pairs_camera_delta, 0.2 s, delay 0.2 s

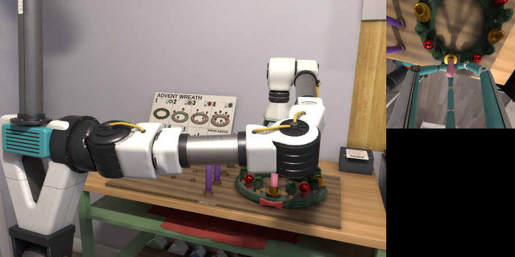R 253 116 1050, 1 97 25, 79 15 -59, 16, tips 0 -14 198, 13 8 198, -12 7 198. Base. Camera 1371, -1 -97 -25

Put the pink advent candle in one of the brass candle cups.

position x=+1 y=-3 z=-1 grip=+3 thumb thumb_x=+0 thumb_y=-2 thumb_z=+1 index index_x=+1 index_y=+1 index_z=+0 middle middle_x=-2 middle_y=+1 middle_z=+1
